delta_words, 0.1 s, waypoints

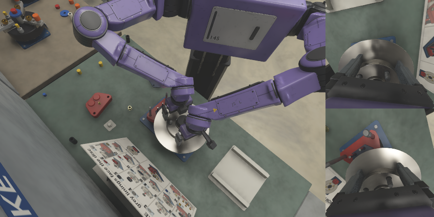R 93 783 363, 0 100 0, 91 0 42, 94. L 145 782 254, 0 100 0, -90 0 -44, 94. Base. Camera 888, 4 90 44, 100 -5 0

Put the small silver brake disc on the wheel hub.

R right 4 up 2 near 6 tipnear 2 ccw 1 tipright 1 L left 8 up 1 away 12 tipaway 1 ccw 1 B500500500
